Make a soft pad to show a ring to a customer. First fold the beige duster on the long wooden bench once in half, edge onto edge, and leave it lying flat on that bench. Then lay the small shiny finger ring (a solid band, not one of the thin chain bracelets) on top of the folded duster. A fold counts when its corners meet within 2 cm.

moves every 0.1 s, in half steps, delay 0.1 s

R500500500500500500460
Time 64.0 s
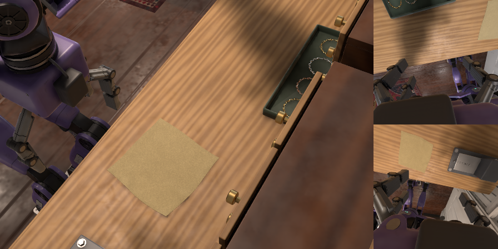C554 R445634345500600500447500415128e373612325 L508641445500600500447500415128e479618514

R511512511500502500460
R528530527500504500460
R545546543500504500500
R555556554500504500500
R558562559500506500460e548502514
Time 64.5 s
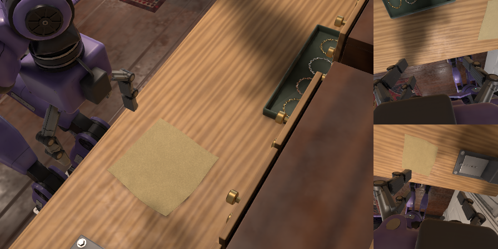C554 R452642352500600500445500417112e377613326 L508641445500600500447500415128e479618514

R558562559501508498460e549502517
R558562559501506498460e553506518
R558564557501506498460e556508522
R557566555501506498460
R553572550501506498463
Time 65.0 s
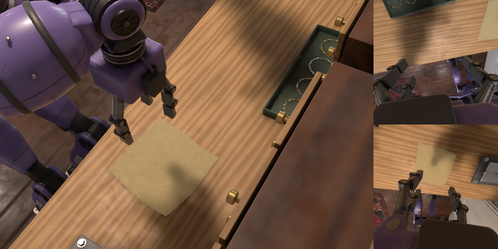C554 R468659368500600499439499421066e392614331 L508641445500600500447500415128e479618514

R546580545501506498500
R539586541503506499500
R534586534503506499500e538526512
R528584527501506498500
R523570523
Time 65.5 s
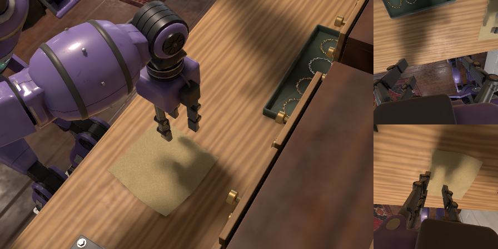C554 R479682380499600500435500424037e406621336 L508641445500600500447500415128e479618514

R518556519
R512536512
hold
R500502500
R498500499500500500500
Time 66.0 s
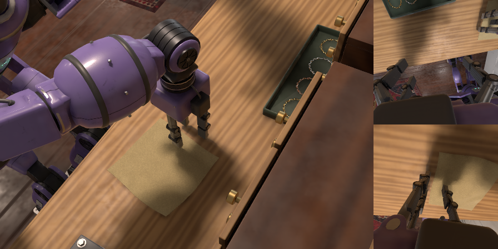C554 R483693383500600500434500425037e412626337 L508641445500600500447500415128e479618514

R500500500
R503502499
R504506500
R504510500
R504510500
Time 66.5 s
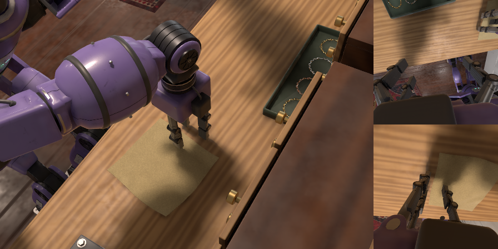C554 R483693383500600500434500425037e412627338 L508641445500600500447500415128e479618514

R503510499
R502512501
R500512500
R500512500
R500500500
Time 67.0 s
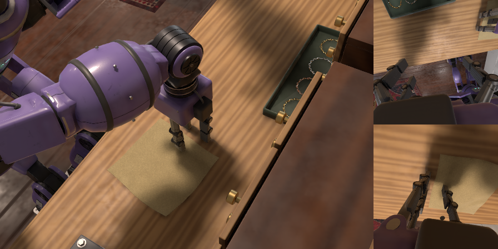C554 R484696383500600500434500425037e413628338 L508641445500600500447500415128e479618514

hold
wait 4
R500504500500500500469
R500506500
hold
R501508498
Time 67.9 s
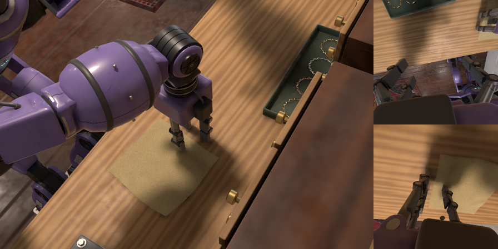C554 R484696383500600500434500425037e413628338 L508641445500600500447500415128e479618514

hold
R500506500
hold
R500504500
hold
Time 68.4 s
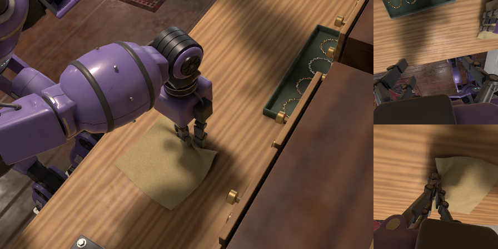C554 R484697383500600500434500425003e413628337 L508641445500600500447500415128e479618514

hold
R494482493508504492500
R488462486517508485500
R483452480520506483497
R479458478518502484500
R478464475518500484500
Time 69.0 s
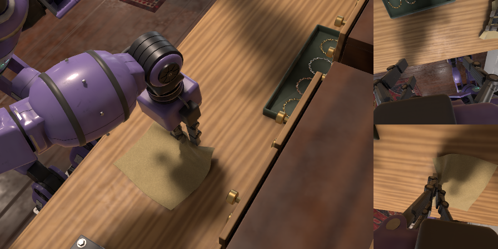C554 R481689380511599511432515428003e404628331 L508641445500600500447500415128e479618514

R475470472518500484506
R471476466519500482500
R469482465519500482500e418514463
R469490465520500484500e418518468
R469496465520500484500e418522472
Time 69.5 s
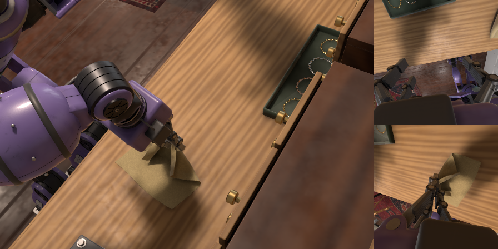C554 R473682371527592527436538433002e383631319 L508641445500600500447500415128e479618514

R470504463518500484500
R470510463518500484500
R471518466519500482500
R472524469519500482500
R475530472520498484500
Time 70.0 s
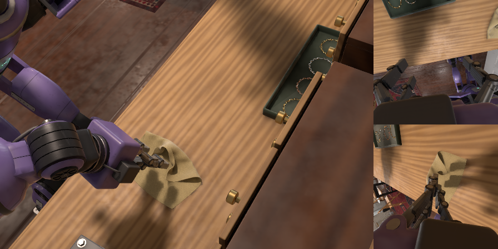C554 R465685362542580543445560442002e360638313 L508641445500600500447500415128e479618514

R480534476520498484500
R483538480518500484500
R485538483516502483500
R491524490511500489500
hold
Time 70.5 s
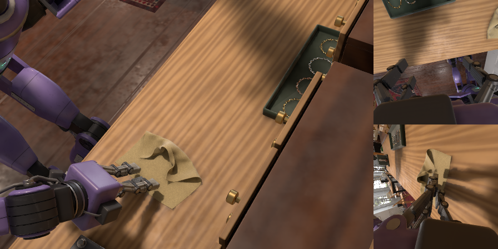C554 R460694356553565555455576453002e345644312 L508641445500600500447500415128e479618514

hold
R501502503
R501500503497500503528
R504486506489500511500
R508470512478500521500
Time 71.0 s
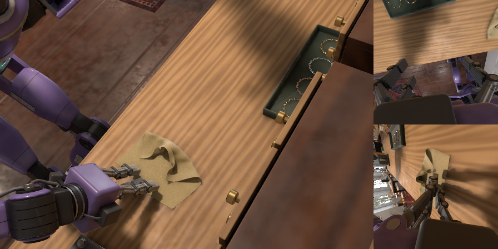C554 R460694356551566554454575452002e344645312 L508641445500600500447500415128e479618514

R517462522470500531500e577468502
R526460531463500536500e609456509
R533466536458500539500e634450522
R536476539455502540500e647446538
R537488542458502539500e647448553
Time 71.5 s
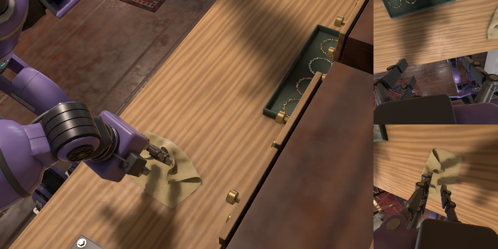C554 R466685363526592529437539433030e367636314 L508641445500600500447500415128e479618514

R535496541461500536500e636454564
R528504531469500528500
R519506521478500521500
R509506510488500512500
hold
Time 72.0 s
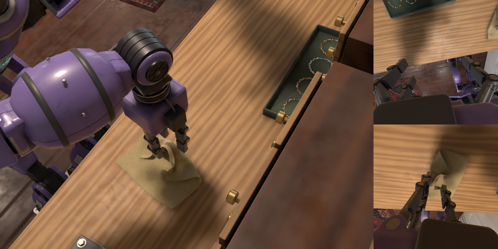C554 R473685372500600501431500428030e399626328 L508641445500600500447500415128e479618514

R500500500
hold
R499502502
R498516504
R497530503
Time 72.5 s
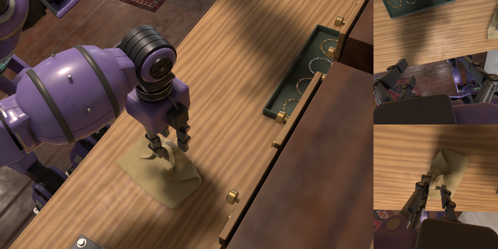C554 R473685372500600500431500428030e401626330 L508641445500600500447500415128e479618514

R497536501
R497534501
R497526501
R500516500
R500508500
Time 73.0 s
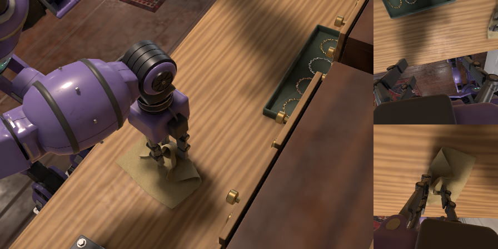C554 R473694373500600500431500428030e401629328 L508641445500600500447500415128e479618514

hold
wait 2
R500502500500500500470
R498504499
R496504498
R497502497
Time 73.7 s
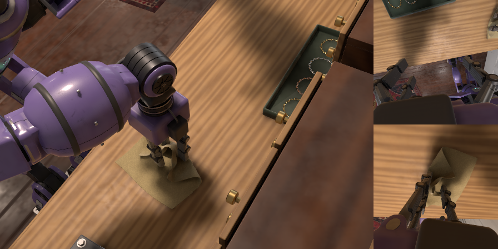C554 R473695373500600500431500428030e401630328 L508641445500600500447500415128e479618514

hold
R499500497
hold
hold
hold
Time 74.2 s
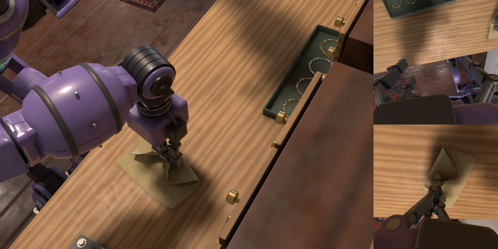C554 R472695372500600500431500428000e401630327 L508641445500600500447500415128e479618514

hold
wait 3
R498490499505500493500
R495478496512500488500e460492481
R491474490519500482500
R488474486525500478500
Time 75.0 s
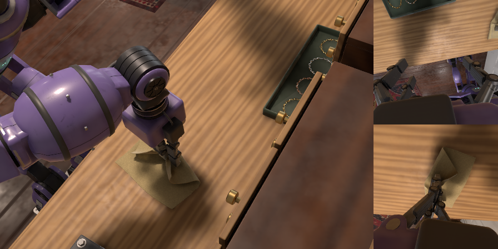C554 R472693372504600504431506428000e397630325 L508641445500600500447500415128e479618514

R486476481527500477500
R485480479528500475500
R483490478526500474500
R483500478526500474500
R483510478528500475500
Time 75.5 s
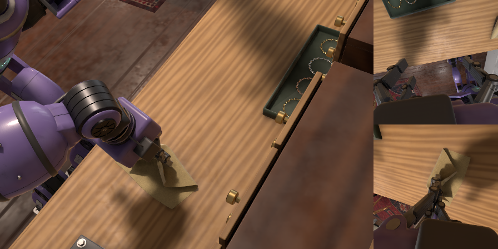C554 R468687367527592528436538433000e375635315 L508641445500600500447500415128e479618514

R482516477527500477500
R483520480526498474500
R485522483526498474500
R489522485525500478500
R492520488520502483500
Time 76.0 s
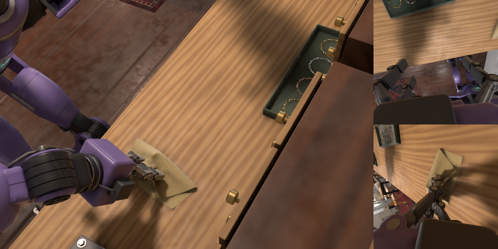C554 R463691361547574549450568446000e353644311 L508641445500600500447500415128e479618514

R495512491511500489500
hold
R500500500500500500500
hold
hold
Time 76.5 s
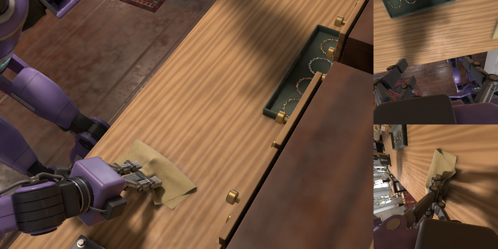C554 R462694359553564555456576453000e347646311 L508641445500600500447500415128e479618514

R503492503
R508482506
R513482510
R514488513e515492500
R514498513
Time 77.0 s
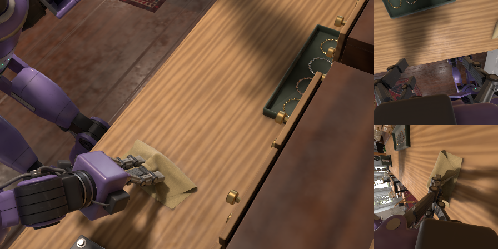C554 R464691361553565555456576453000e348646311 L508641445500600500447500415128e479618514

R512508512
R508514508
R504510502
R500506500
hold
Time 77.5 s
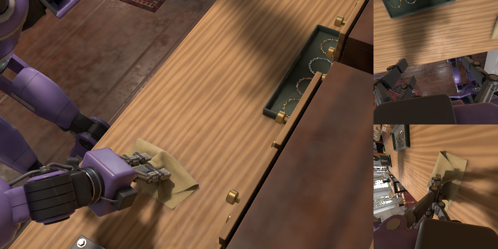C554 R466693363553565555456576453000e352646311 L508641445500600500447500415128e479618514

hold
hold
R497504497
R494508493
R492510492
R492508492
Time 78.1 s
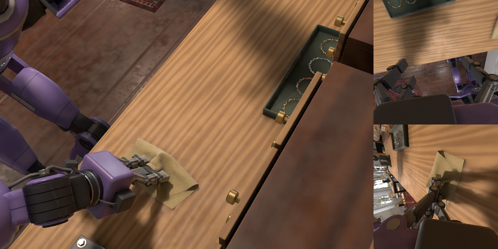C554 R466694362553565555456576453000e351646311 L508641445500600500447500415128e479618514

R493504495
hold
R500500500
hold
R500498500500500500514
R500494500
R499492497
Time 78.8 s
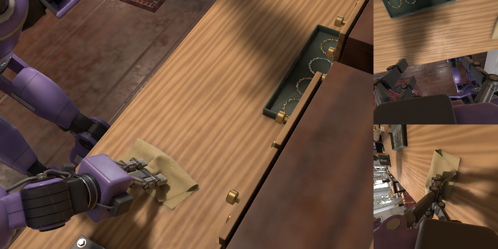C554 R465695361553565555456576453000e350646311 L508641445500600500447500415128e479618514

R498492495
R494494493
R486498487
R480500481
R475498472
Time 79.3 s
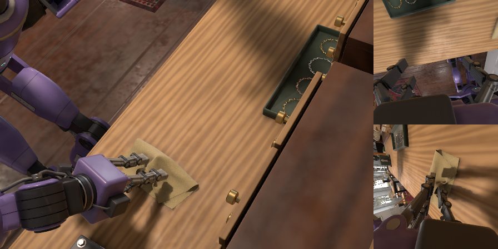C554 R463693359553565555456576453014e347646311 L508641445500600500447500415128e479618514

R471494470
R473486471498500504500
R479480478496500505500
R489486489497500503500
R497496497
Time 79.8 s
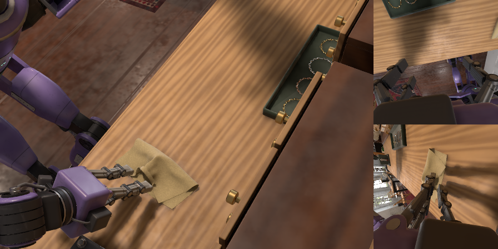C554 R456690352552566554454575452014e340644313 L508641445500600500447500415128e479618514

hold
hold
R502494501496512505540
R502488501492526509540
R504484502489540515540
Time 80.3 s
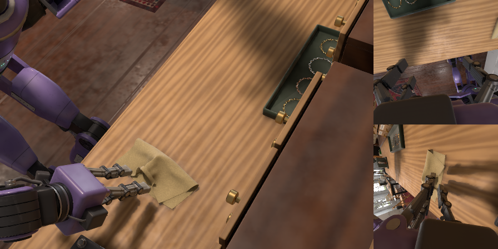C554 R456690351552568551451573453014e339643313 L508641445500600500447500415128e479618514

R504484502487552521540
R503484503487560525540
R505486504489566526526e551480498
R507486505492570529500e575474497
R507488509498574532500e599468503
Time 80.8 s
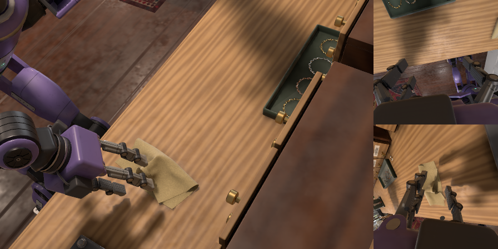C554 R457685352553584511417554483060e345639313 L508641445500600500447500415128e479618514

R507494514501578533500
R507500518505578535500
R507506520511578535500
R505510519516578533500e592484524
R503512519521578528500e570486523
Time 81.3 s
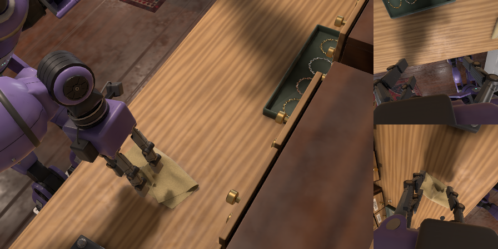C554 R459684356522597488417525550062e373632316 L508641445500600500447500415128e479618514

R503516514522572525500e546494515
R501518509521562517500
R499516502515540511500
R500516500507520503500
R500524500
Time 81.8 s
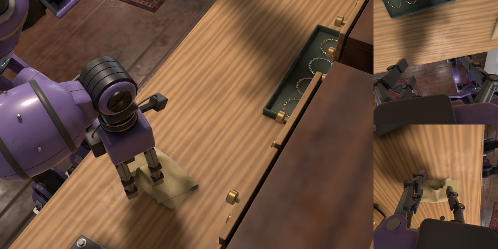C554 R459688359500600499454501589062e385631319 L508641445500600500447500415128e479618514

R500534500500500500500
R500532500
R500522500
R500512500
R500508500
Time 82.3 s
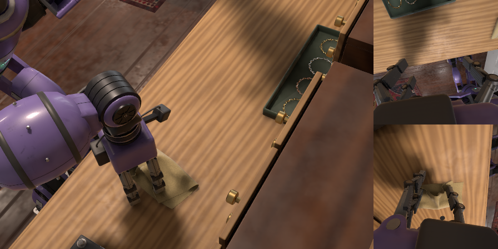C554 R459695359500600500455500589062e385634319 L508641445500600500447500415128e479618514

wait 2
R500500500500500500532
R500502500
hold
R500504500500494500500
R501506498500488500500
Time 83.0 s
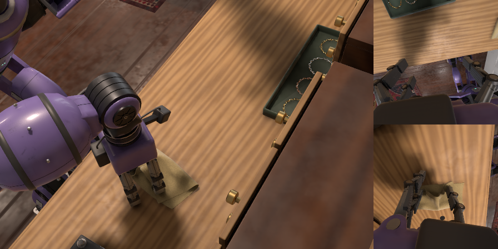C554 R459696359500600500455500589064e385635318 L508641445500600500447500415128e479618514

R501508498500488500500
R500508500500490500500
hold
R500502500500498500500
hold
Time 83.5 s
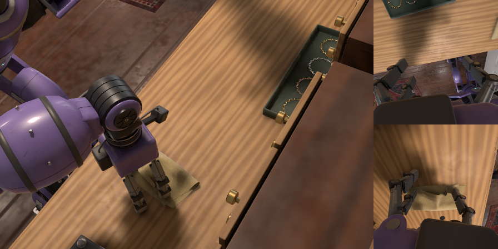C554 R459697359500600500447500585094e385636318 L508641445500600500447500415128e479618514

hold
R500502500500500500515
R500504500500498500500
R500508500500496500500
R500512500500494500500
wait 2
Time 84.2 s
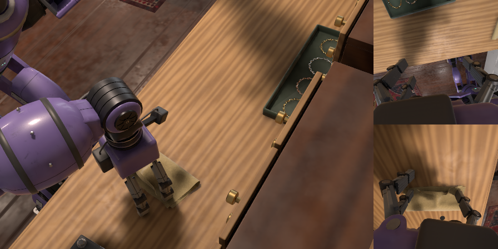C554 R459699359500600500445500583110e385637318 L508641445500600500447500415128e479618514

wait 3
R500502500500500500514
R500504500500498500500
R499510502
R499512502499496502500
R502506501
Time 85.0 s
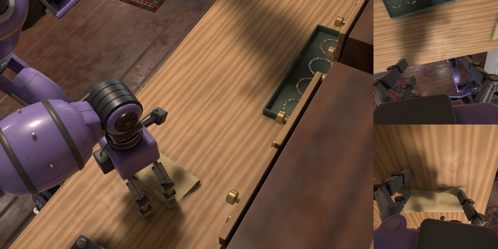C554 R459700359500600500443500582124e385637318 L508641445500600500447500415128e479618514

hold
R500502500
hold
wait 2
R503478499500500500490
R508452501498498499490e503478508
